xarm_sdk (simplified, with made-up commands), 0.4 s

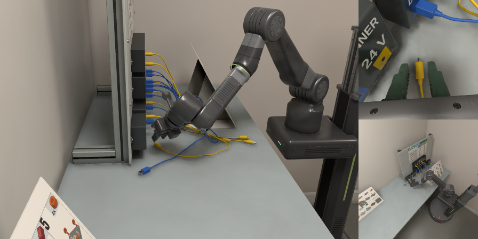R 674 185 48, 36 -57 -74, -85 -53 0, 26. Base. Camera 714 1318 613, -9 -91 -40, -100 9 2
arm.set_servo_cartesian([673.6, 185.5, 47.7, -179.8, -42.1, -58.2])
arm.set_gripper_position(205)
base.move(0.0, 0.0, 0.0)

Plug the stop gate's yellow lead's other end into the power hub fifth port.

arm.set_servo_cartesian([676.8, 179.2, 17.8, -180.0, -42.1, -58.5])
base.move(0.2, 0.0, 0.0)
